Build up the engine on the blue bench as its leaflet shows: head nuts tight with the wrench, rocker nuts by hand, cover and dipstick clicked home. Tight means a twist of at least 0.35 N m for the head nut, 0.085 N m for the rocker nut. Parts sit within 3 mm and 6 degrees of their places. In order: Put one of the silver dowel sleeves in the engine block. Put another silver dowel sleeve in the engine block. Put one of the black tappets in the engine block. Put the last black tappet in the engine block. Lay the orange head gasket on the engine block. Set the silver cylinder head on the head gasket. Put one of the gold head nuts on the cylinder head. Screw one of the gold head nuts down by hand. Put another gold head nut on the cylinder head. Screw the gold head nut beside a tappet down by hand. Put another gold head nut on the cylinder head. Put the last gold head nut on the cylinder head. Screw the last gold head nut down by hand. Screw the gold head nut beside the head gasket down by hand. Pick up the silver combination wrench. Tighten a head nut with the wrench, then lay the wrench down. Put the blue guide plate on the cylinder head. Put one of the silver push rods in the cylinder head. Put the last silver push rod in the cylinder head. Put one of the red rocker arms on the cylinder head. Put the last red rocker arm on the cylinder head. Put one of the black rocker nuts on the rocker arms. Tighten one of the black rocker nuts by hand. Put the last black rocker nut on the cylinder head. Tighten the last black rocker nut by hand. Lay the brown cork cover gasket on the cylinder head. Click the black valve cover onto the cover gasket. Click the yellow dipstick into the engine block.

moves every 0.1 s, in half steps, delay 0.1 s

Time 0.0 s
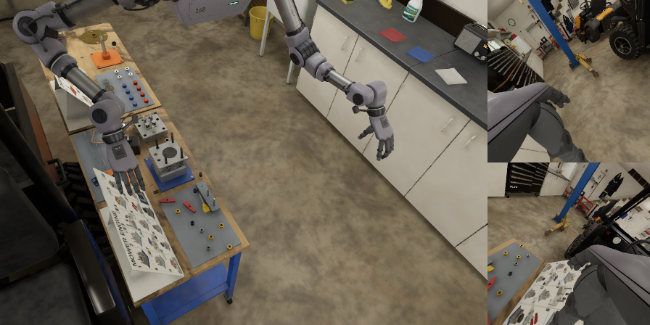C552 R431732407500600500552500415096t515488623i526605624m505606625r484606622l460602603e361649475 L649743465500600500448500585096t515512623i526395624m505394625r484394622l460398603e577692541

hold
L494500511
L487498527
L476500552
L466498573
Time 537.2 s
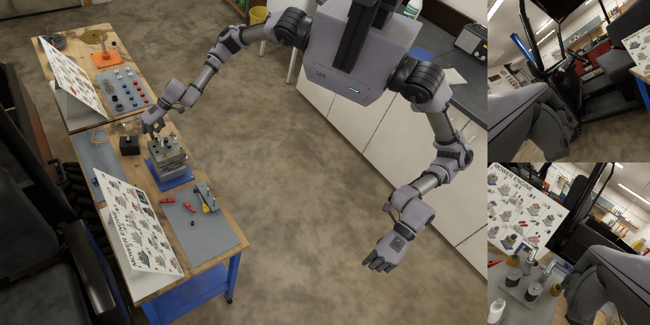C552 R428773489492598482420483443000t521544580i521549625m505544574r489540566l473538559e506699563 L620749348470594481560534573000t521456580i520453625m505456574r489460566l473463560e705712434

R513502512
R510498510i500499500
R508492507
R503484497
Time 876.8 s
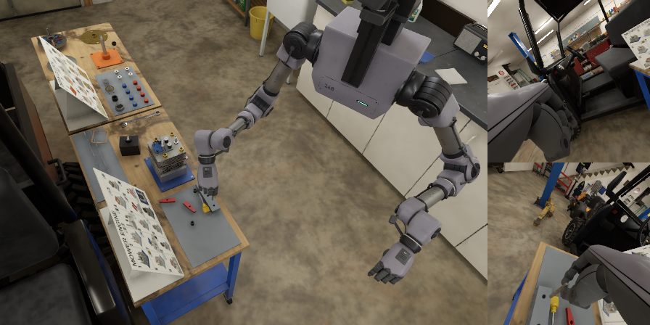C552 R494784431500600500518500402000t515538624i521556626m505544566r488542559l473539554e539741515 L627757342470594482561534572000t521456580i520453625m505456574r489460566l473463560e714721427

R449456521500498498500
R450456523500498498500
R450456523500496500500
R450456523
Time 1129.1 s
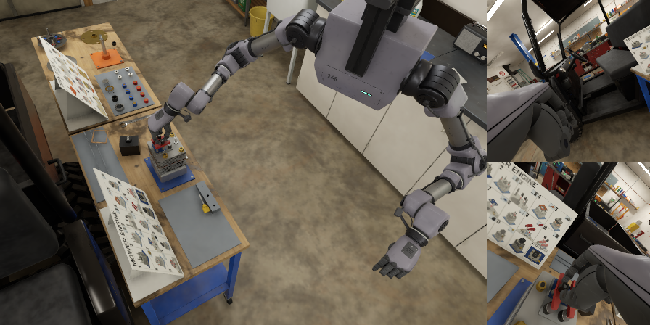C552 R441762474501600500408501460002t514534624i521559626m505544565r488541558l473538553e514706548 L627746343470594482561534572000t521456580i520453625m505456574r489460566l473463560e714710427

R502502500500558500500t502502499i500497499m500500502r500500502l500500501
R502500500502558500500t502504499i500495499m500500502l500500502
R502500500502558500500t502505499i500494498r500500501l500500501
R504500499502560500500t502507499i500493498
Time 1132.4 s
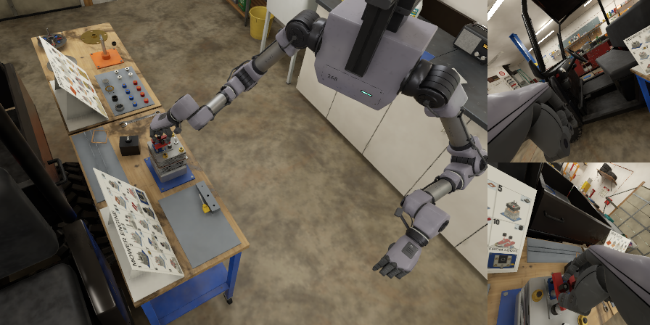C552 R441762474500600501400500508011t515528624i522565625m505544574r489540566l473538559e522721530 L627746343470594482561534572000t521456580i520453625m505456574r489460566l473463560e714710427

R498498498498416498500
R498498498498414498500
R498500498498416498500
R496500499498416498500
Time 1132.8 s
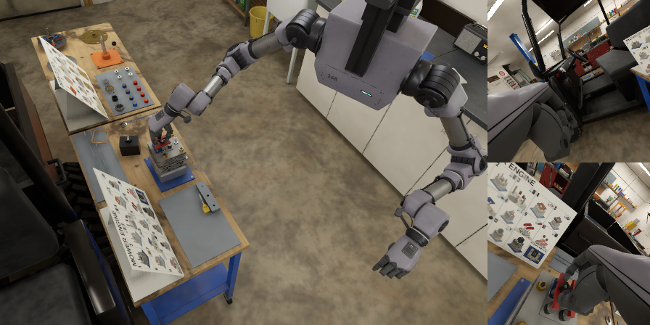C552 R441762473501600501413501451011t515528624i522565625m505544574r489540566l473538559e515708547 L627746343470594482561534572000t521456580i520453625m505456574r489460566l473463560e714710427

R496498499498416500500
R498498498498418500500
R498500500500418498500
R498498498498430498500
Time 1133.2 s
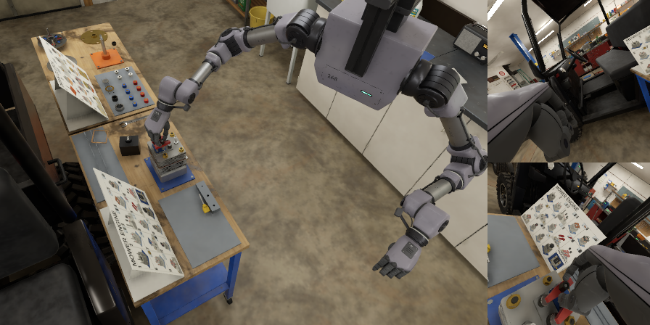C552 R440762473500600502455501411011t515528624i522565625m505544574r489540566l473538559e506695552 L627746343470594482561534572000t521456580i520453625m505456574r489460566l473463560e714710427

R497496497498448498500
R500498498500468498500t500504500i500496500
R502500498500486498500i500495500
R500500500t500504500
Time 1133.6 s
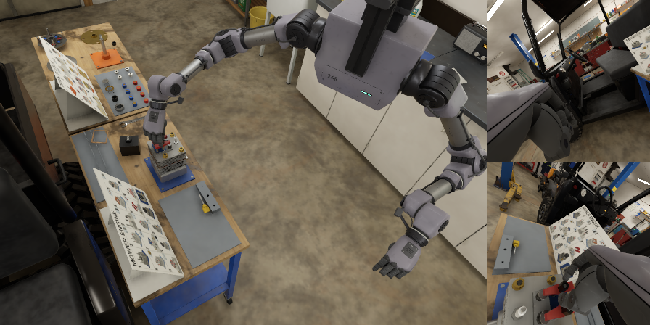C552 R440762473500600501487501401008t515530624i522564626m505544574r489540566l473538559e502693547 L627746343470594482561534572000t521456580i520453625m505456574r489460566l473463560e714710427

Rt500501500
Rt500505499i499495498m500500499r500500499l500500499
Rt501509498i499490497m500500497r500500497l500500497
R500500500
Rm500500497r500500497
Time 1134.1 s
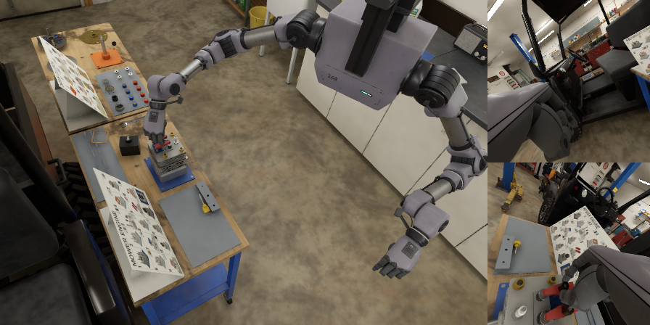C552 R440762473500600501487501401002t515534624i522559625m505544572r489540564l473538557e502694547 L627746343470594482561534572000t521456580i520453625m505456574r489460566l473463560e714710427

R500500500500510500500t501508498i499491497m500500497r500500497l500500498
R500500502500524500500i499492497m500500497l500500498
R500500502500540500500t501507498i499493498m500500497r500500497l500500498
R500500502500550502500t502506498i500494498m500500497r500501497l500501498
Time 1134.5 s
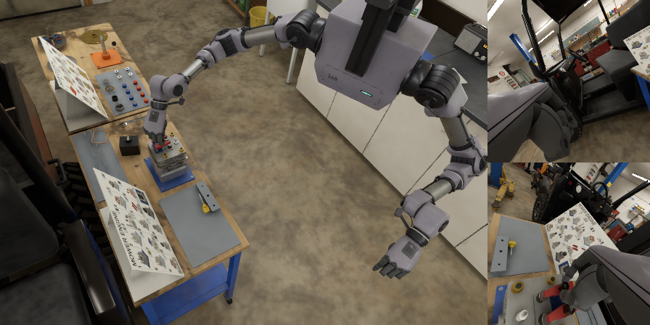C552 R440762473501600501476501403001t514535624i521559625m505544569r489540561l473538555e502693548 L627746343470594482561534572000t521456580i520453625m505456574r489460566l473463560e714710427

R500500502500554502500t502505498m500500497l500501498
R500500502500558500500m500500497r500501498
R500500500500558500500t501505499m500501498r500501499l500501499
R502500500500558502500t501507498i499493497r500501499l500501499
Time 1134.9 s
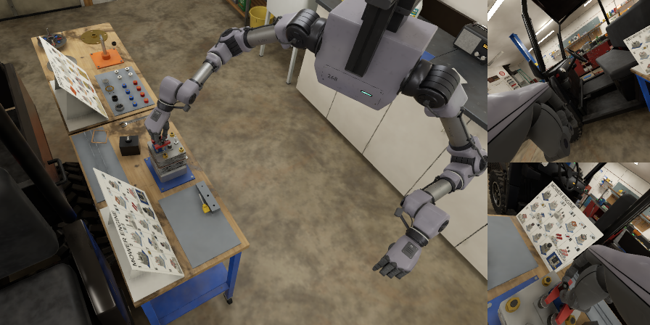C552 R440762473501600501440501420002t515534624i521559625m505544565r488541557l473539553e507695552 L627746343470594482561534572000t521456580i520453625m505456574r489460566l473463560e714710427

R502500500500558502500t501509498i499491497m500501499r500501499
R502500502500560500500t502509497m500500499r500501499
R500498500500558500500t503510497i499490497l500500499
R500500500500560502500t503509498i499491497m500500499
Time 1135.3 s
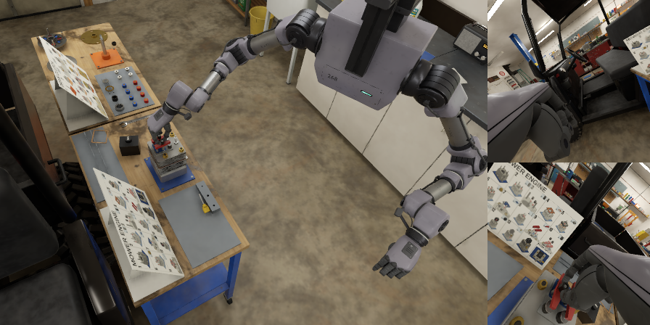C552 R441762474501600501413501451002t514535624i521559625m505545564r488543556l472540552e513704550 L627746343470594482561534572000t521456580i520453625m505456574r489460566l473463560e714710427

R502500500500560502500t502507498i499492497
R502500500500558500500t503506498i500494498
R502500500502558500500t503505499i500496499
R502500500502558500500t503504499m500500501r500500501l500500501
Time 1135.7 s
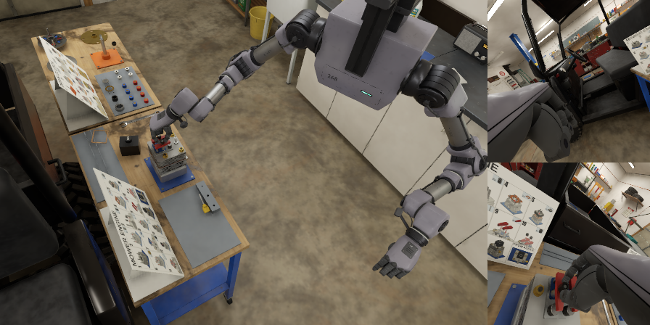C552 R441762474500600500400500491002t514534624i521558625m505545563r488543556l472540551e519714541 L627746343470594482561534572000t521456580i520453625m505456574r489460566l473463560e714710427

R502500500502558500500t502505499m500500502r500499502l500500502
R502500500502560500500t502504499i500496499m500499503
R502500498502560500500t501503499i500497499r500499502l500499502
R502500498502558500500t501502499i500498499m500499503r500499502l500499502
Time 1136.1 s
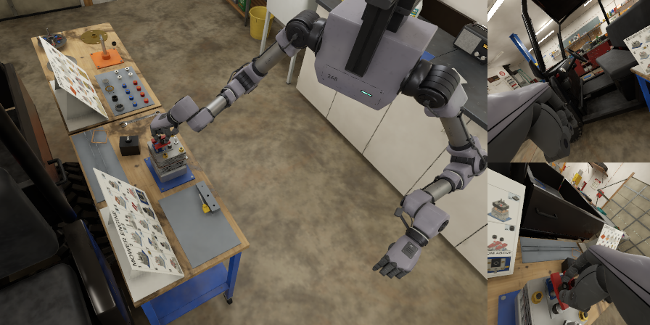C552 R441762474500600500405500532003t515533624i521559626m505544565r488542558l472540553e522722527 L627746343470594481561534572000t521456580i520453625m505456574r489460566l473463560e714710427

R502500498500548500500i500499499m500500503r500499503l500499502
R502500498500536500500t501503499i500498499l500499502
R502500500502520498500t502507498i500494498r500500501l500500501
Rt501508498i499493498m500500498r500501498l500501499
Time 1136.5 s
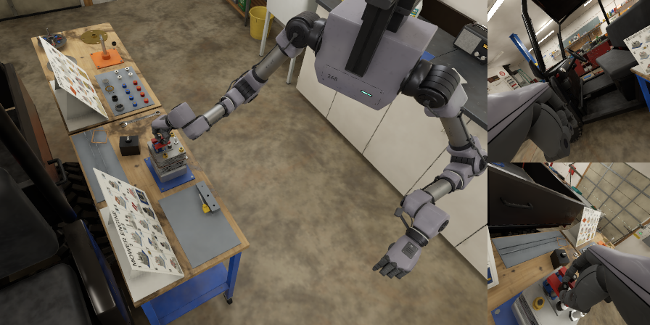C552 R442762474500600500419500559003t515533624i522559625m505544568r489541561l473538555e522724515 L627746343470594482561534572000t521456580i520453625m505456574r489460566l473463560e714710427

Rt501505499i499495499m500500497l500501498
R500500500500500500500t501504500m500500498
hold
Rt502503499i500496498
Rt501502499i500498499
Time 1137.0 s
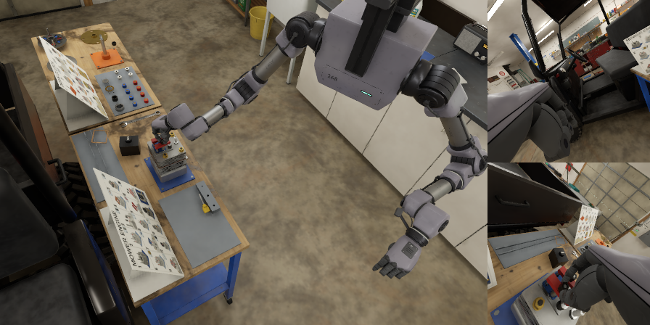C552 R442762474501600500421500561003t515534624i521559625m505544566r488542559l473539553e522724514 L627746343470594482561534572000t521456580i520453625m505456574r489460566l473463560e714710427

Rt500500499i500501500
Rt500499500
Ri500501500
Rt500499500i500501500
Rt500498500i500502500
Rt500496500i500504500
Rt500497500m500500502r500499502l500499502
Rm500500505r500499504l500499504
Rt500499500m500500506r500499505l500499504
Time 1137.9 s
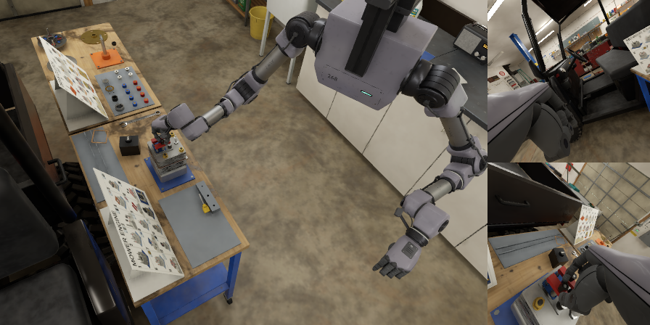C552 R442762474501600500421500561009t515529624i522564625m505544567r488541559l473539554e522724514 L627746343470594482561534572000t521456580i520453625m505456574r489460566l473463560e714710427

R498500500500486500500m500500505r500499505l500499504
R498500500500466500500m500500503
R498500502500444500500m500500502
R498502500500430500500
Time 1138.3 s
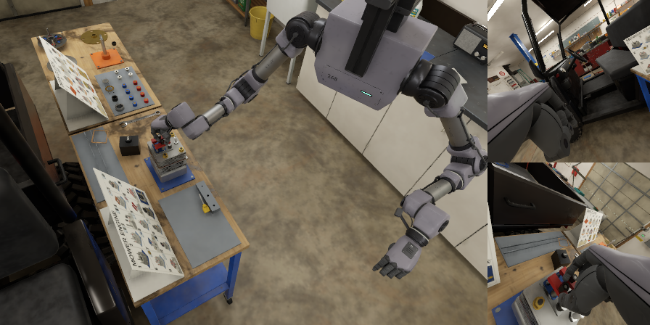C552 R441762474501600501414500552010t515529624i522565626m505544573r489540565l473537559e522724517 L627746343470594482561534572000t521456580i520453625m505456574r489460566l473463560e714710427

R496500501500418500500
R496500501498416498500
R498498500498416498500
R498498498498416498500
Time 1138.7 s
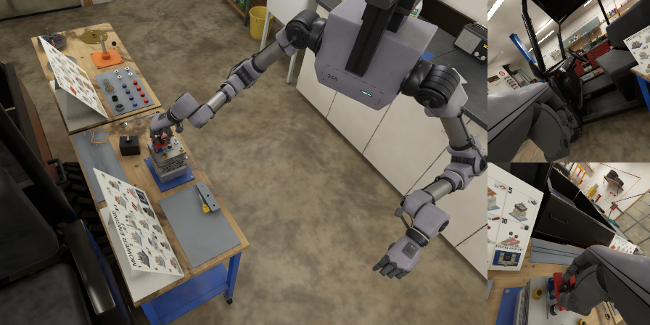C552 R441762474501600502400501501010t515528624i522565626m505544574r489540566l473537559e520718535 L627746343470594482561534572000t521456580i520453625m505456574r489460566l473463560e714710427

R497498497498418500500
R498498498498416498500
R498500498498418498500
R496500499498416498500
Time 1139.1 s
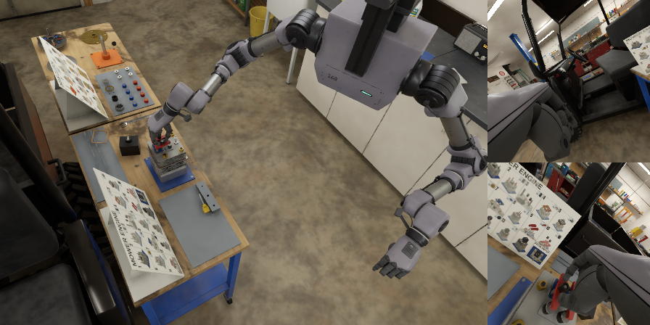C552 R441762473500600502417501444010t515528624i522565626m505544574r489540566l473537559e513704549 L627746343470594482561534572000t521456580i520453625m505456574r489460566l473463560e714710427

R498500498498418498500
R496498499498418498500
R498496498498430498500
R499496496498446498500
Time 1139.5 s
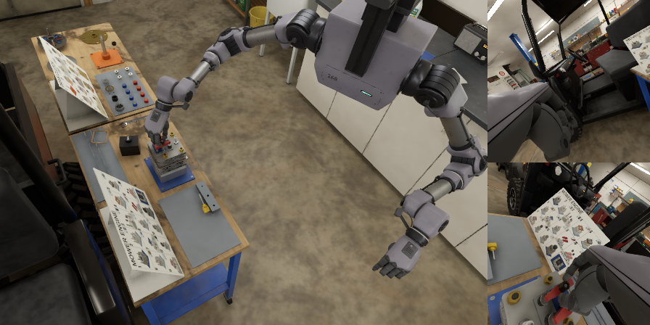C552 R440763473500600502462502408010t515528624i522565626m505544574r489540566l473537559e504694551 L627746343470594482561534572000t521456580i520453625m505456574r489460566l473463560e714710427

R502498498500470498500t500503500i499496500
R500500500500488498500t500504500
Ri499495500
R500500500500500500500t500499500i500499500
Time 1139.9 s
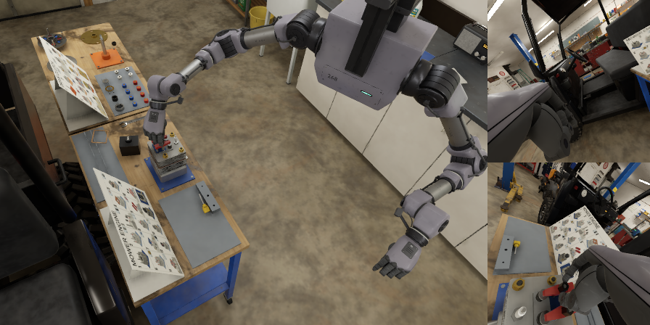C552 R440762473500600501487501401007t515531624i522562626m505544574r489540566l473537559e502694547 L627746343470594482561534572000t521456580i520453625m505456574r489460566l473463560e714710427

Rt501503499i500495498m500500499
R500500500t501507498i499491497m500500497r500500497l500500498
Rt501511497i499489496
Rt500507499i499492498m500500497r500500497l500500497
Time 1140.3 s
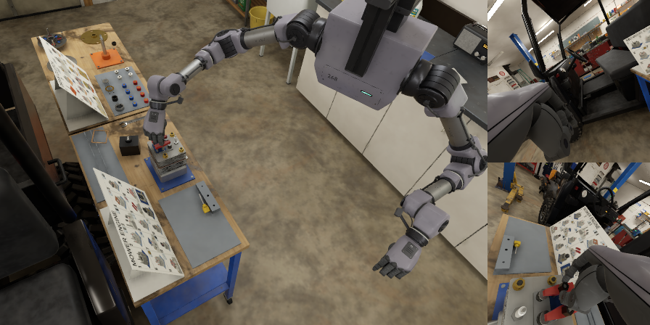C552 R440762473500600501487501401003t515533623i522559625m505544573r489540565l473537559e502694547 L627746343470594482561534572000t521456580i520453625m505456574r489460566l473463560e714710427

R498500502500510500500t501502500i500496499m500500497r500500497
R498500502500524500500m500500497l500500498
R501500504500540500500m500500497r500501498l500501498
R500500502500550500500t501503499
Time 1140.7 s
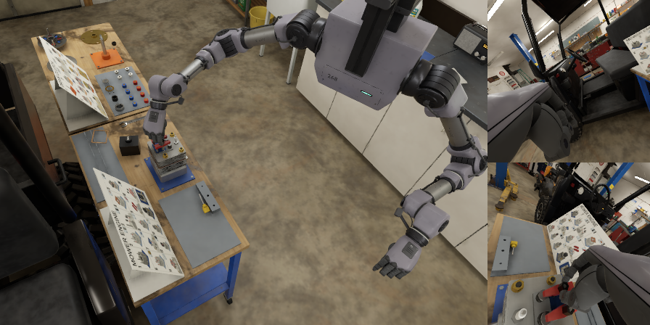C552 R440762473501600501479501402002t515534624i521559625m505544569r489540561l473537556e502693548 L627746343470594482561534572000t521456580i520453625m505456574r489460566l473463560e714710427

R500500502500556502500t500504499i499494498m500500498r500501498l500501498
R500500502500560502500t500505498i499493497m500500498r500501498
R502500502500560502500t500506498i499491497m500500497r500501498l500501498
R500500502500558500500t501508498i499491497r500501498
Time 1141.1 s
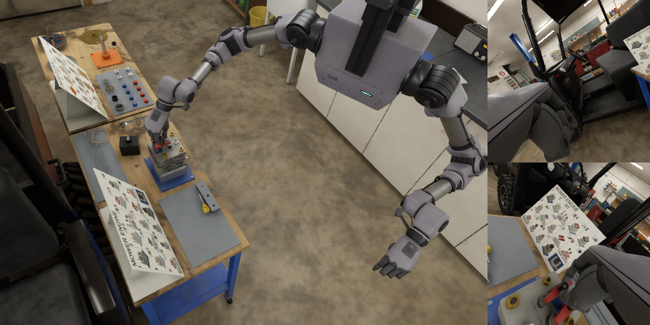C552 R440762473500600501440501420002t514534623i521559625m505544566r488541558l473539553e508697552 L627746343470594482561534572000t521456580i520453625m505456574r489460566l473463560e714710427

R500500502500558500500t502508498i499490497m500501498r500501498l500501498
R502500502500558502500i499490496
R502500502500558502500m500501499r500501499l500501499
R502500502500558500500
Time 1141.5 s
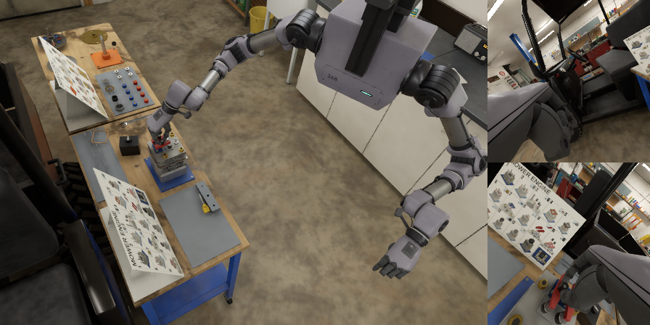C552 R440762474501600501416501446002t514534624i521558625m505545564r488542556l472540551e513704550 L627746343470594482561534572000t521456580i520453625m505456574r489460566l473463560e714710427

R502500500500558500500
R502500500502558500500
R502500500502558500500
R502500500502558500500
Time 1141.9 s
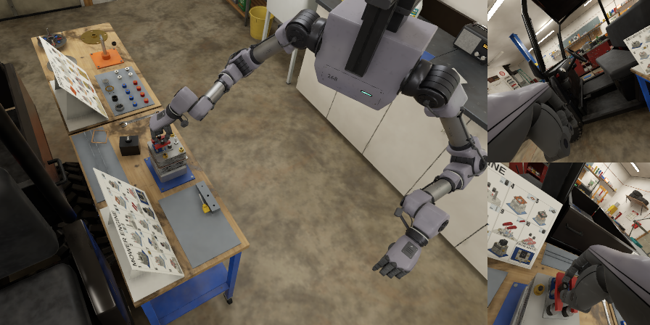C552 R441762474501600500401501485002t514534624i521558625m505545563r488543556l472540551e518714541 L627746343470594482561534572000t521456580i520453625m505456574r489460566l473463560e714710427

R504500499500558502500t503509498
R504500499502558502500
R502500500502558500500
R502500498502558498500
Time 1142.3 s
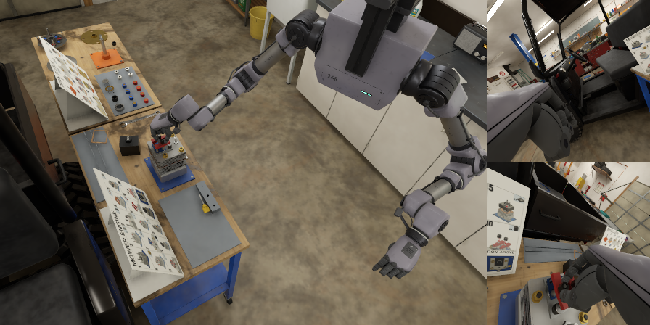C552 R441762474500600500404500527002t515535624i521558625m505545563r488543556l472540551e522722527 L627746343470594481561534572000t521456580i520453625m505456574r489460566l473463560e714710427

R502500498500548500500
R502500498502536500500t502507497i499491497
R502500500502520500500t502507498i499492498
Rt502506498i499493498
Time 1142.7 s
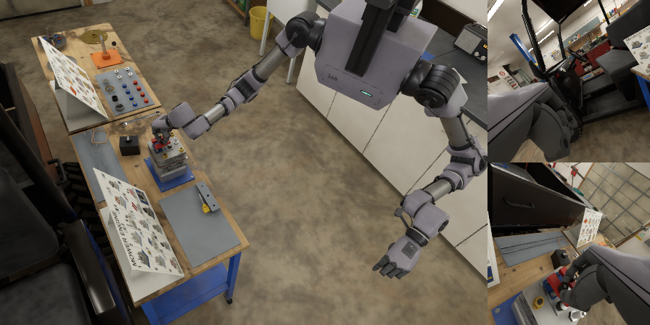C552 R442762474500600500418500558002t515534624i521558625m505545563r488543556l472540551e522724515 L627746343470594482561534572000t521456580i520453625m505456574r489460566l473463560e714710427

R500500500500502500500t502503499i499494498
Rt502501500i500496499m500499502r500499502l500499501
Ri500497499m500499503l500499502
Rt501501500i500499500m500500501r500500501l500500501
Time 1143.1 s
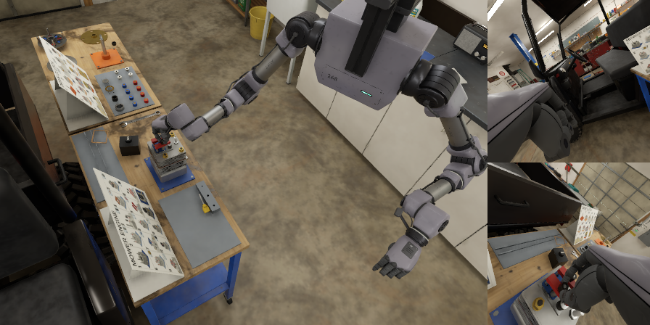C552 R442762474500600501421500561003t515534624i521558625m505545563r488543556l472540551e522724513 L627746343470594482561534572000t521456580i520453625m505456574r489460566l473463560e714710427

Rt500501500i500500499m500501498r500501499l500501499
Rt499500500i500501500
hold
Rt500499499i500501500r500500499
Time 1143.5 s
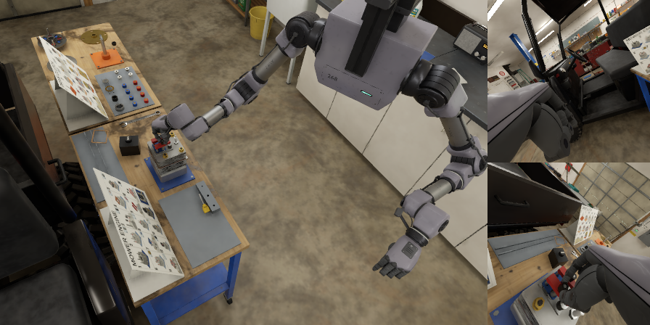C552 R442762474500600501421500561005t514532624i522560625m505545563r488543556l472540551e522724513 L627746343470594482561534572000t521456580i520453625m505456574r489460566l473463560e714710427

Rt500498500i500502500
Rt500496500i500503500
Rt500497500i500503500m500499502r500499501l500499501
Ri500503500m500499505r500499505l500499504
Rt501499500m500500506r500499505l500499504
R500500500500486500500m500500506r500499505l500499505
